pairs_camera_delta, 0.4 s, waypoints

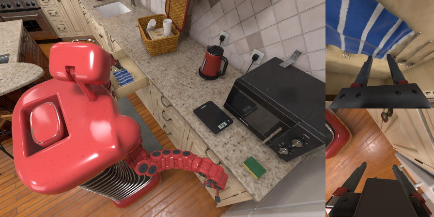R 308 511 978, 4 59 81, 98 15 -15, 80. L -433 -416 1596, 25 17 95, -91 -28 29, 43. Camera 1811, -4 -59 -81

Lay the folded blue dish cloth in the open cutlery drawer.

R: position x=+0 y=+0 z=+0 | L: position x=+3 y=+5 z=+12 rotation rx=+0.2 ry=+0.1 rz=-0.4
